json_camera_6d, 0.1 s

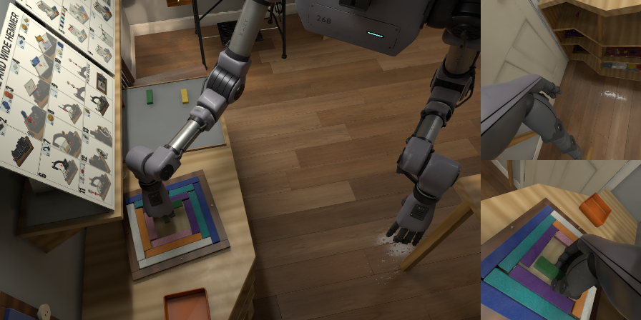R -232 149 1153, -10 28 95, 35 91 -23, 21, tips 15 28 124, 22 64 125, 5 64 125, -12 41 61, -27 39 55. L 458 164 1046, 21 24 95, 43 -89 14, 96, tips 15 12 123, 26 -105 124, 5 -106 125, -16 -106 122, -40 -102 103. Base. Camera 1881, -3 -57 -82
{"right": {"position": [-0.232, 0.149, 1.153], "rotation": [0.930, -0.311, 0.194, 0.351, 0.907, -0.230], "gripper": 0.021, "thumb": [0.015, 0.028, 0.124], "index": [0.022, 0.064, 0.125], "middle": [0.005, 0.064, 0.125], "ring": [-0.012, 0.041, 0.061], "little": [-0.027, 0.039, 0.055]}, "left": {"position": [0.458, 0.164, 1.046], "rotation": [-0.880, -0.378, 0.288, 0.428, -0.894, 0.136], "gripper": 0.096, "thumb": [0.015, 0.012, 0.123], "index": [0.026, -0.105, 0.124], "middle": [0.005, -0.106, 0.125], "ring": [-0.016, -0.106, 0.122], "little": [-0.040, -0.102, 0.103]}, "base": [0.000, 0.000, 0.000]}

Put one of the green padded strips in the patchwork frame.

{"right": {"position": [-0.233, 0.154, 1.157], "rotation": [0.926, -0.313, 0.212, 0.357, 0.909, -0.216], "gripper": 0.006, "thumb": [0.015, 0.033, 0.123], "index": [0.022, 0.062, 0.124], "middle": [0.005, 0.062, 0.124], "ring": [-0.011, 0.041, 0.061], "little": [-0.027, 0.039, 0.055]}, "left": {"position": [0.458, 0.164, 1.046], "rotation": [-0.880, -0.377, 0.289, 0.428, -0.894, 0.136], "gripper": 0.096, "thumb": [0.015, 0.012, 0.123], "index": [0.026, -0.105, 0.124], "middle": [0.005, -0.106, 0.125], "ring": [-0.016, -0.106, 0.122], "little": [-0.040, -0.102, 0.103]}, "base": [0.000, 0.000, 0.000]}
